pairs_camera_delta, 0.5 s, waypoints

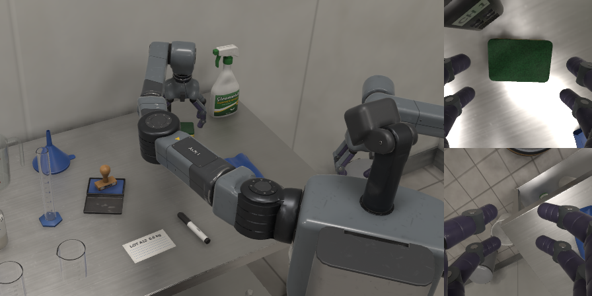R 366 79 1781, -7 79 60, -100 -4 -7, 45, tips 22 -32 176, 22 32 176, -22 32 175, -22 -32 176. L -138 -95 2166, -9 69 71, 99 -1 13, 111, tips 22 66 176, 22 -65 176, -22 -65 176, -22 65 176. Camera 1332, 7 -79 -61

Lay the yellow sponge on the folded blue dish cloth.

R: position x=+0 y=+0 z=+0 grip=+1 thumb thumb_x=+0 thumb_y=+1 thumb_z=+0 index index_x=+0 index_y=+0 index_z=+0 middle middle_x=+0 middle_y=+1 middle_z=+0 ring ring_x=+0 ring_y=-1 ring_z=+0 | L: position x=-1 y=+16 z=+22 rotation rx=+0.0 ry=+0.4 rz=+0.3 grip=+1 thumb thumb_x=+0 thumb_y=+0 thumb_z=+0 index index_x=+0 index_y=+0 index_z=+0 middle middle_x=+0 middle_y=+0 middle_z=+0 ring ring_x=+0 ring_y=+0 ring_z=+0
